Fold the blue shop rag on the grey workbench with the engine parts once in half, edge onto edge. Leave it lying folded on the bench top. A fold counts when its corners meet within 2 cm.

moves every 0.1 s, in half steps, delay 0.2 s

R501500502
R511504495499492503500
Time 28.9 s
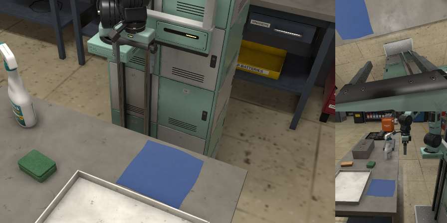C541 R483658477500600500408500539110e463556548

R525514483496480506500
R538522474495470507500
R543526469494466510500
R546528467494464510500
R544530468494464510500
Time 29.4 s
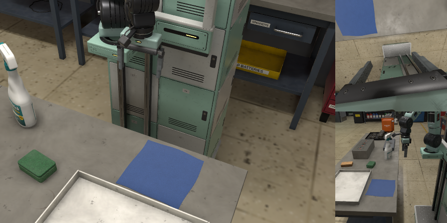C541 R489662472495600497402496522110e466557540

R544532468494464510500
R543534469492464511500
R541534470494464510500
R541536470493464508500
R539538471493464508500
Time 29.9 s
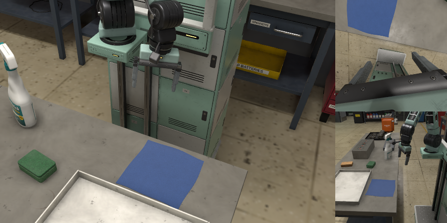C541 R500671464488599489401487490110e472560527

R539540471492464511500
R536542475494464510500
R535544476494464510500
R533546476494464510500
R531546477494464510500
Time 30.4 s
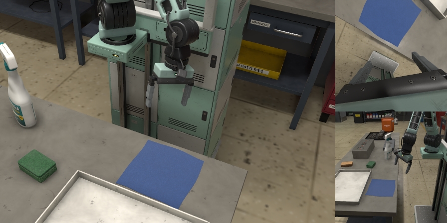C541 R510682457485597479411477460110e480566516

R528546479493466508500
R525544483493470508500
R516532492496480505500
R508512498498490501500
R500500500
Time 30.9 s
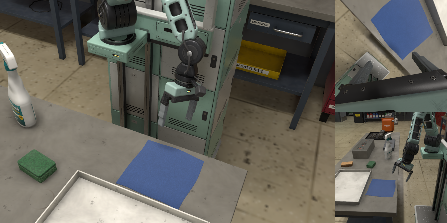C541 R517694452485594470428469438110e488572509

hold
hold
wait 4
R504512494492496511500
R509528486483490520500
R511542486479484524500
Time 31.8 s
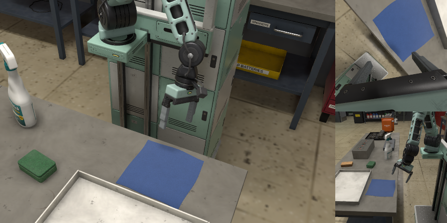C541 R517694451485594469428468438110e490573508

R504544487478484523500
R501544488478484523500
R502542490479486524500
R500544491477484525500
R499544489477484525500e569560498
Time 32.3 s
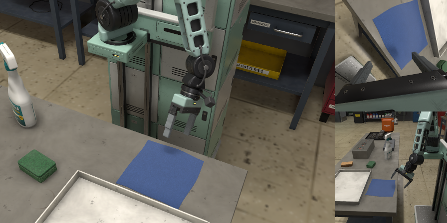C541 R518705447472582450446444438110e510584509

R497542490478484523500e553562484
R496542488478486523500e544566475
R497540490480486522500e545564482
R498536492484488517500
R498522496491494509500
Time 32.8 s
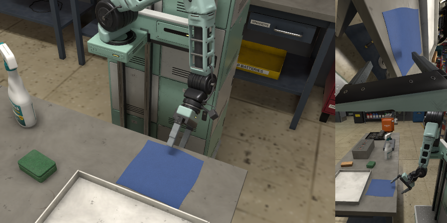C541 R517716444464563431468423445110e525600506

hold
hold
hold
R500502500
R500506500500498500500
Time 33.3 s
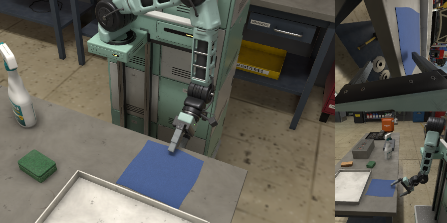C541 R517721443464557426475418449110e528604506

R500510500
R499510503
R501510502
R501510502
R500510500
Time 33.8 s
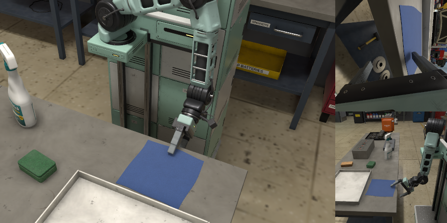C541 R517723443464557426475418448110e529606505

R501498502
R499498503
hold
hold
hold
